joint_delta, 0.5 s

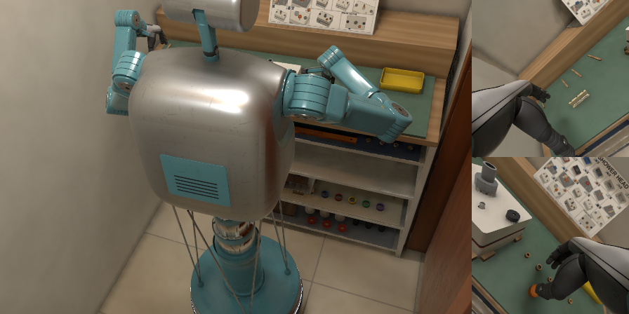R joints 40 44 -48 113 28 -76 48, 498 -214 913, 0 0 -100, 100 7 0, 44, tips 15 17 124, 21 76 125, 4 76 125. L joints 23 34 17 107 37 -94 -4, 482 439 992, 0 0 -100, -100 0 0, 96, tips 15 12 123, 21 -106 124, 4 -106 125. Torso joints 349. Base. Camera -765 -413 1984, 60 29 -74, 32 -94 -10

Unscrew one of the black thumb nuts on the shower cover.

R606397468478538418464500t500501500i500499500m500500500 L499499500499500501499500 T501
